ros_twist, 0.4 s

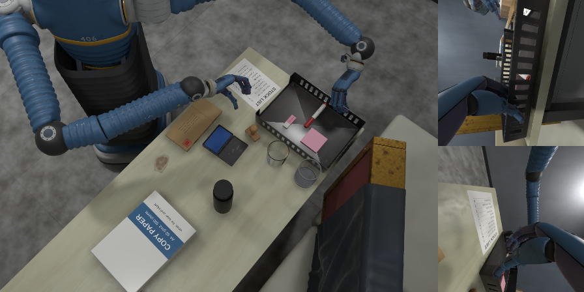R 346 559 100, 25 59 -77, -79 58 19, 51, tips 15 9 144, 23 75 142, 6 75 142, -10 76 137. L 382 970 45, 62 17 -77, -47 86 -19, 14, tips 15 -29 144, 23 -59 142, 6 -55 142, -10 -54 138. Camera 1101 430 1486, -38 3 -93, 6 100 0

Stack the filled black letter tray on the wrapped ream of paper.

right_twist: {linear: {x: 0.000, y: 0.000, z: 0.000}, angular: {x: 0.00, y: 0.00, z: 0.00}}
right_gripper: {position: 0.051}
right_thumb: {thumb_x: 0.000, thumb_y: 0.000, thumb_z: 0.000}
right_index: {index_x: 0.000, index_y: 0.000, index_z: 0.000}
right_middle: {middle_x: 0.000, middle_y: 0.000, middle_z: 0.000}
right_ring: {ring_x: 0.000, ring_y: 0.000, ring_z: 0.000}
left_twist: {linear: {x: 0.000, y: 0.000, z: 0.000}, angular: {x: 0.00, y: 0.00, z: 0.00}}
left_gripper: {position: 0.008}
left_thumb: {thumb_x: 0.000, thumb_y: -0.010, thumb_z: -0.003}
left_index: {index_x: 0.000, index_y: 0.000, index_z: 0.000}
left_middle: {middle_x: 0.000, middle_y: -0.005, middle_z: 0.001}
left_ring: {ring_x: 0.000, ring_y: -0.003, ring_z: 0.000}
